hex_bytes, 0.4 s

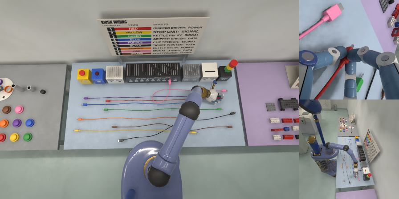R 496 1229 342, 81 59 0, 30 -40 -86, 5, tips 0 -13 145, 5 2 141, -11 9 146. Base. Camera 1264, 0 97 26, 100 0 0

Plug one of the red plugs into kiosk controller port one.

8A285370088286B7A9FFF8008357DF7C97DA7D98357D27CC800800800
